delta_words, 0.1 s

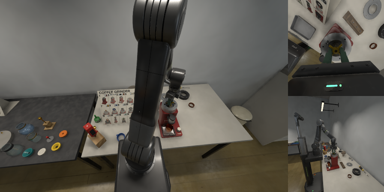R 185 558 472, 0 100 0, 63 0 78, 24. Base. Camera 816, 0 72 69, 100 0 0

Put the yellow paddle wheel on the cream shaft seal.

R right 1 down 5 close 3 B500500500
